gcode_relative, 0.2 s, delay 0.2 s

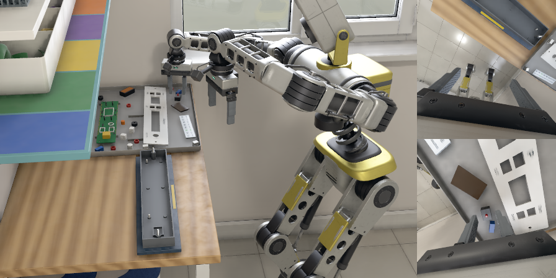R 307 -600 42, 0 0 -100, 85 -53 0, 40. L 404 -10 259, 0 0 -100, 0 -100 0, 110. Base. Camera 1073 1390 1075, -35 -79 -51, -91 41 -1

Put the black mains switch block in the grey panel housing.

T1 G91 G1 X-1.1 Y0.0 Z-6.0 A0.0 B0.0 C0.0 S31.9
